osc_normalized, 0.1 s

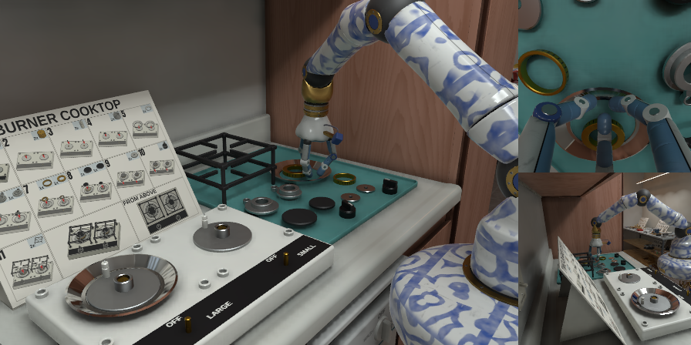R 592 -226 38, 6 -3 -100, 77 64 3, 16, tips 0 -19 147, 13 7 146, -13 7 146. Base. Camera -45 715 472, 61 -71 -36, -76 -65 -2

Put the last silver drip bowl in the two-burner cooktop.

[0.022, -0.009, 0.026, 0.002, 0.014, 0.013, 0.33, 0.000, -0.016, 0.001, 0.033, 0.018, -0.001, -0.034, 0.018, -0.001, 0.000, 0.000, 0.000]
